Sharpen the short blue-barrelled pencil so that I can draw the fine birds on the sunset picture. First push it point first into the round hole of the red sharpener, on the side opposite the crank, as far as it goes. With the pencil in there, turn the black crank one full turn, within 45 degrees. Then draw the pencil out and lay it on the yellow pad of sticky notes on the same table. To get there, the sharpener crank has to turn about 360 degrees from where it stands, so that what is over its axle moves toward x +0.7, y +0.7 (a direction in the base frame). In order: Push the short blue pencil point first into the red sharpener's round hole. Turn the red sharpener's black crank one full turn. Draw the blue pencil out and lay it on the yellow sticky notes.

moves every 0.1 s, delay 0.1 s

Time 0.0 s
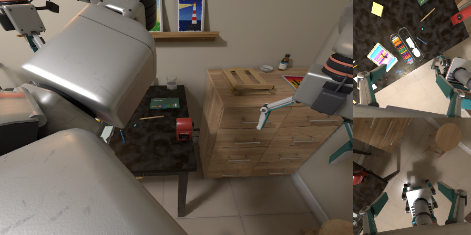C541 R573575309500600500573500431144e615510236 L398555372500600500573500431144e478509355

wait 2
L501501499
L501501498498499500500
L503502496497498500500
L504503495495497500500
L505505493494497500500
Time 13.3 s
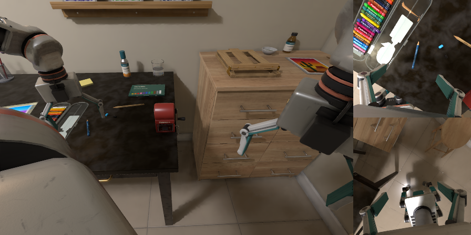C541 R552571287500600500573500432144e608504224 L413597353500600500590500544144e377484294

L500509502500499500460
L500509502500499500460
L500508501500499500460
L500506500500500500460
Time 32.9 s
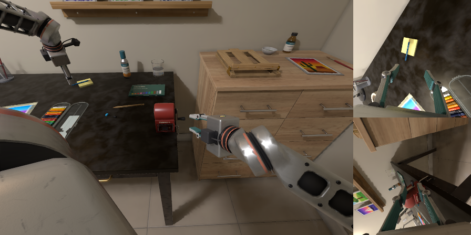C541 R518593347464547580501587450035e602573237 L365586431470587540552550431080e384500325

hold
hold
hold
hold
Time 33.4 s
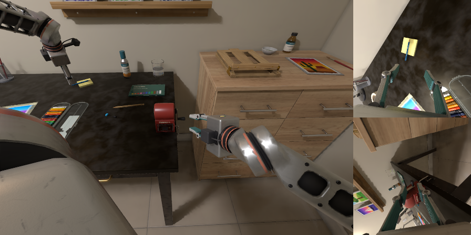C541 R518593347464547580501587450035e602573237 L365586431470587540552550431080e384500325

done
